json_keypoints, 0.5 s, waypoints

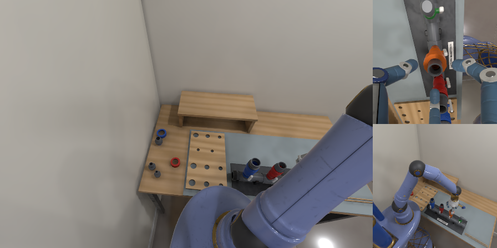R 333 -319 221, 0 -1 -100, -79 61 0, 61, tips 0 -39 147, 33 20 146, -34 19 147. Base. Camera 15 158 843, 61 6 -79, 10 -100 0
{"arm": {"points": [333.3, -317.9, 340.8, 365.8, -343.4, 221.0, 301.1, -293.9, 220.6], "thumb": [0.0, -38.7, 146.9], "index": [33.4, 19.5, 146.4], "middle": [-33.7, 19.1, 146.7]}, "base": [0.0, 0.0, 0.000]}

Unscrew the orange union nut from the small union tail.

{"arm": {"points": [331.5, -316.8, 297.1, 364.4, -342.6, 177.5, 299.6, -293.8, 176.7], "index": [33.8, 19.0, 146.5], "middle": [-33.9, 19.3, 146.8]}, "base": [0.0, 0.1, 0.000]}
